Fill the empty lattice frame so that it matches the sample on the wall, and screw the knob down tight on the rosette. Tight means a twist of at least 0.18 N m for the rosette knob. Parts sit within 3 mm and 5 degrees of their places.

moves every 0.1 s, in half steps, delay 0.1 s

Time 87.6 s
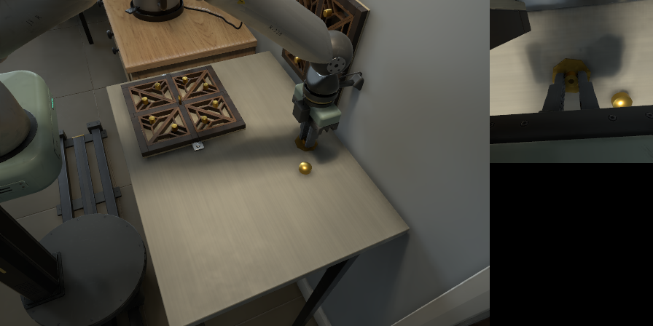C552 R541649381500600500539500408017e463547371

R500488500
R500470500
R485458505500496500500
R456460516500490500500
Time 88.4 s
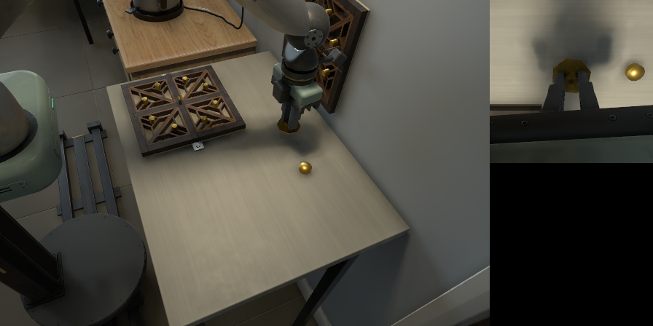C552 R528639386501600500548499412016e452531372

R401490536500480500500
R401490536500480500500
R403492536500478502500
R403494534500478502500
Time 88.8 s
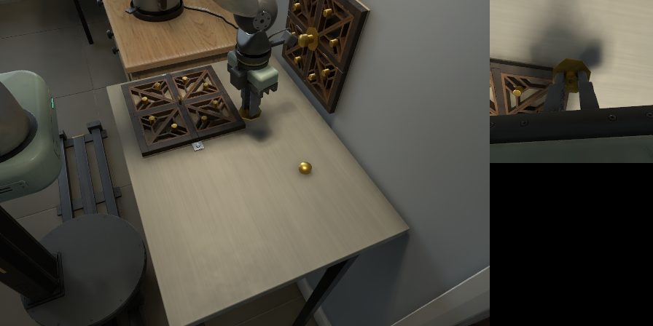C552 R506637394501600500561499421016e439519374

R403496534500480502500
R401496534500480502500
R406498533498480500500
R414500532498480500500
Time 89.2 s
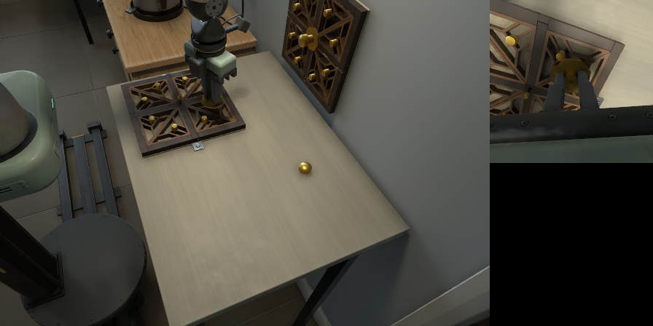C552 R484636402500600500573500432016e428511376

R428504527500482502500
R448508518500486502500
R469506510500490500500
R489504504
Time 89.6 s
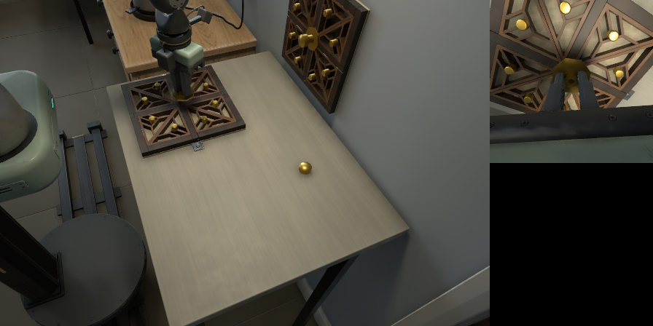C552 R469636407500600500581500441016e420507378

hold
R500500500
hold
R500500500
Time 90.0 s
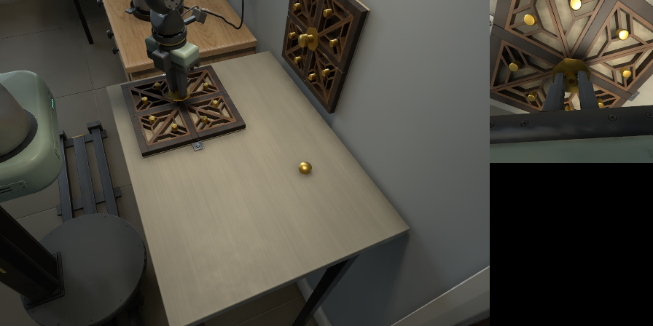C552 R466637408500600500583500444016e420507378

R502504500500498500500
R500510500
R500516500
R500518500
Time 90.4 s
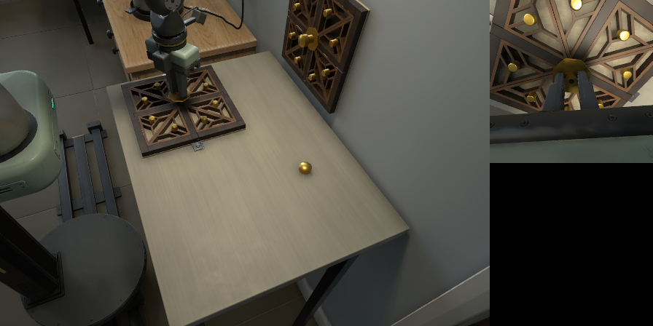C552 R466638408500600500583500445016e420507379

R500516500
R500510500
R500504500
hold
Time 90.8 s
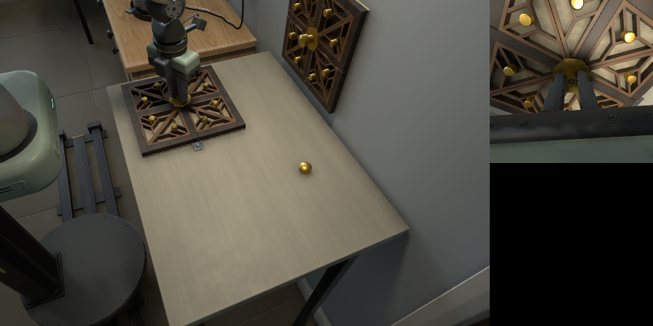C552 R466642408500600500583500445016e423508380

hold
R500508500
R500514500
R500514500
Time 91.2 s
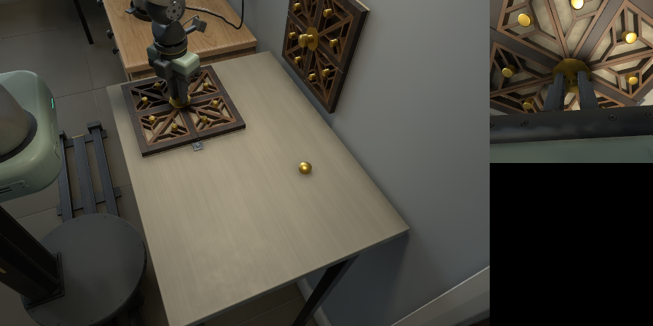C552 R466642408500600500583500445016e424509380

R500510500500502500500
hold
hold
hold
R500500500500500500527
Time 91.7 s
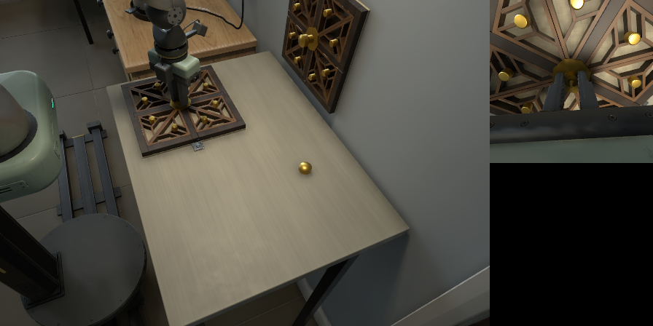C552 R466645408500600500583500444016e425510381

hold
hold
hold
R500488498
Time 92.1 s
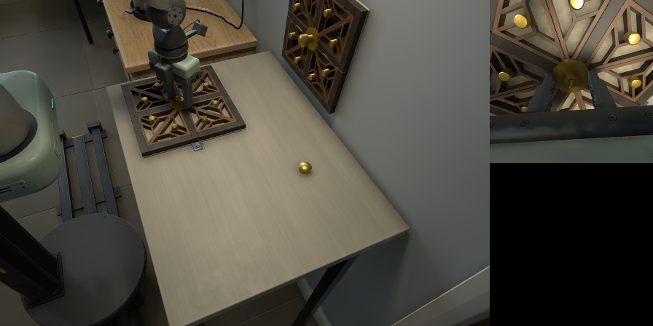C552 R466645408500600500583500444043e425510381

R500468498
R513456492500498500500
R536460477
R560472463500498502500
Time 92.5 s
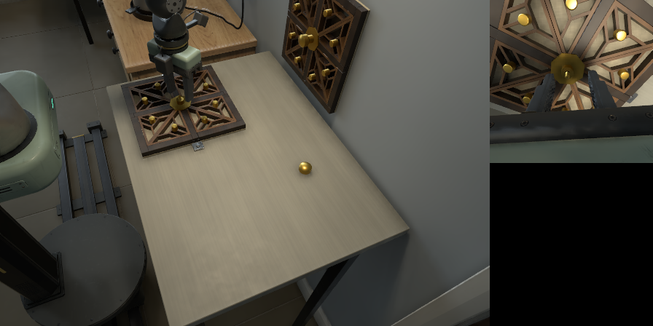C552 R468638406500600500583499445043e421507378

R575482452500496500500
R582490446500496500500e537516467
R584494446
R584498446500496500500
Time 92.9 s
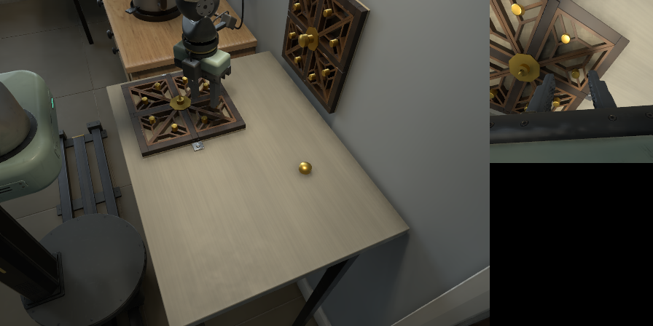C552 R485634396500600500584500446043e426509372

R582500446
R584502446500496498500
R584502446
R584504446500498500500
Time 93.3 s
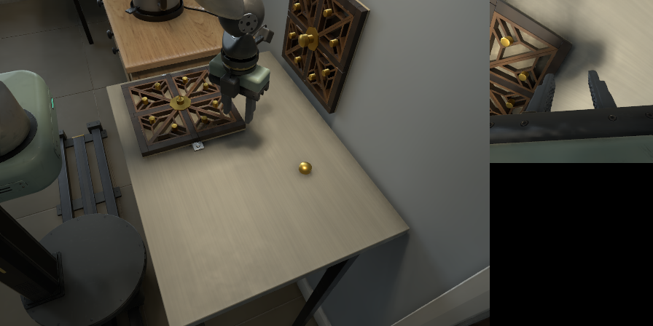C552 R501634385500600500586500449043e436516366

R584506446500496500500
R584510446
R582512446500496498500
R578514449
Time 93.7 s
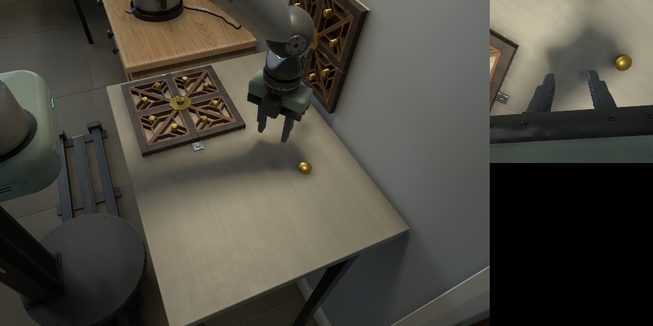C552 R522635372499600500587501451043e447525360

R573518452500498498500
R558520463500496498500
R538522475
R520518488
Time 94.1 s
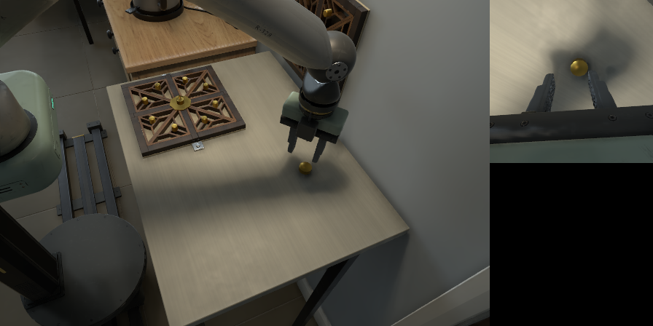C552 R537639362500600500589500454043e456537356

R509510496500500500500
R502502500
hold
hold
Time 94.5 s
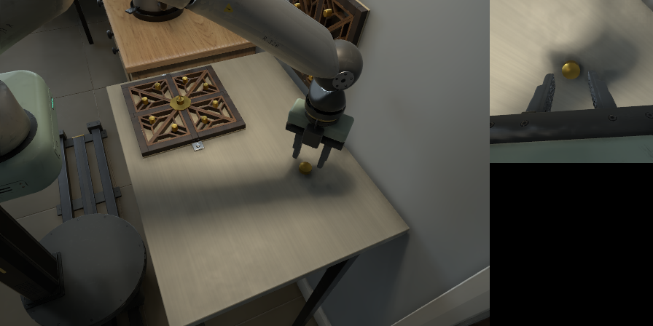C552 R538641361500600500589500454043e459541355

hold
R500516500
R500530500
R500536502
R498532502
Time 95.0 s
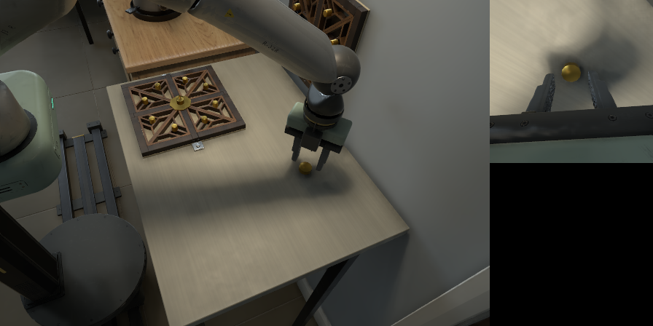C552 R538645361500600500589500454043e460542355

R500524500
R500514498
hold
hold
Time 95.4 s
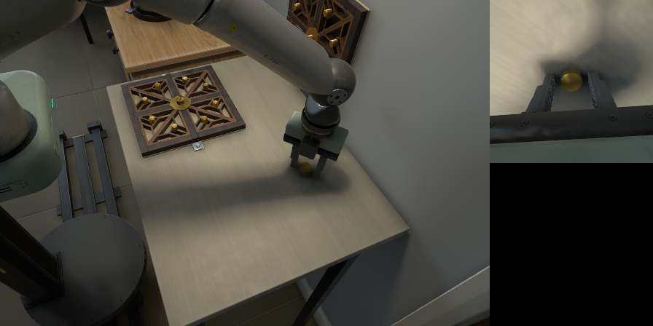C552 R538650361500600500589500454043e461545355

hold
R500500500500500500460
R500500500500500500460
R500500500500500500466
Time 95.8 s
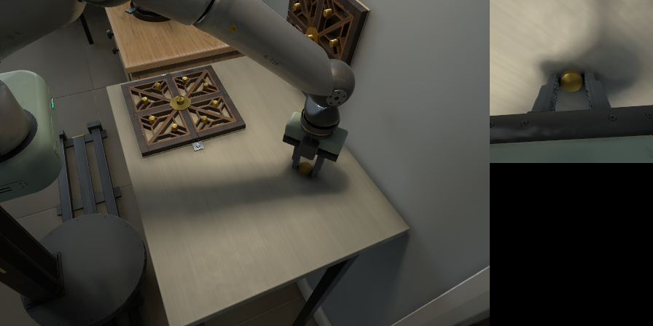C552 R538650361500600500589500454027e461545355

hold
R500490500
R500470500
R489458508500494500500
